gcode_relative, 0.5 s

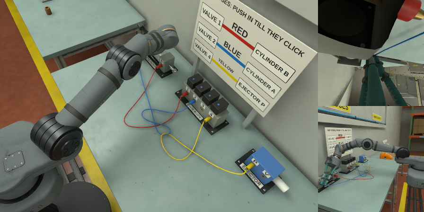R 702 356 52, 0 71 -71, -55 -59 -59, 16. Base. Camera 282 -383 787, 34 45 -83, 82 -56 3

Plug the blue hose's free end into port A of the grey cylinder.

G91 G1 X9.0 Y-0.7 Z-0.3 A0.0 B0.0 C0.0 S8.8
